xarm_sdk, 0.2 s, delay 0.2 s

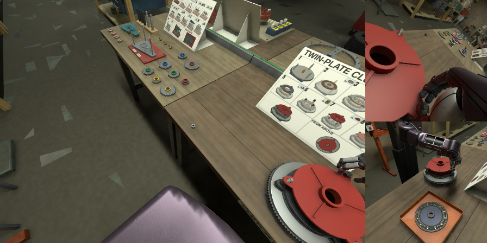R 559 -174 975, -1 1 -100, -14 99 1, 28, tips 13 19 105, 20 60 106, 6 59 105, -8 34 55, -18 33 50. Base. Head 50 55. Camera 98 53 1429, 37 44 -82, 77 -64 0
arm.set_servo_cartesian([559.1, -173.9, 975.0, 179.3, -0.4, -172.1])
arm.set_gripper_position(295)
arm.move_thumb(12.6, 18.9, 104.6)
arm.move_index(19.9, 59.6, 105.6)
arm.move_middle(5.5, 59.5, 105.2)
arm.move_ring(-8.0, 33.6, 55.2)
arm.move_little(-17.5, 32.7, 49.8)
base.move(0.0, 0.0, 0.0)
head.move(50.0, 54.9)

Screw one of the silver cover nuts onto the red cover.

arm.set_servo_cartesian([561.0, -173.6, 975.0, 179.6, -0.4, -172.3])
arm.set_gripper_position(300)
arm.move_thumb(12.5, 19.0, 104.6)
arm.move_middle(5.6, 59.4, 105.2)
arm.move_little(-17.4, 32.7, 49.9)
base.move(0.0, -0.1, 0.0)
